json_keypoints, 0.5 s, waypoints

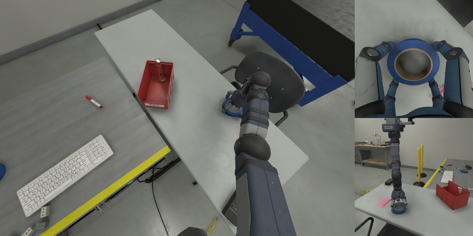R 334 -484 772, 6 -8 -99, -98 17 -7, 105, tips 0 -61 149, 60 -1 149, 0 59 149, -60 -1 149. Base. Camera 246 -33 1419, 31 -22 -93, -58 -81 0
{"arm": {"points": [327.1, -473.5, 891.2, 395.1, -494.3, 776.2, 272.7, -472.7, 767.4], "thumb": [0.0, -61.4, 148.9], "index": [59.5, -1.1, 149.0], "middle": [0.2, 59.2, 148.9], "ring": [-60.4, -0.6, 148.7]}, "base": [0.0, 0.0, 0.000]}

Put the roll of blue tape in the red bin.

{"arm": {"points": [327.7, -473.5, 891.6, 387.7, -493.0, 776.1, 281.5, -474.1, 768.3], "thumb": [0.0, -47.6, 146.6], "index": [32.2, -0.1, 143.5], "middle": [0.2, 31.9, 143.6], "ring": [-32.2, 0.2, 143.3]}, "base": [0.1, 0.0, 0.000]}
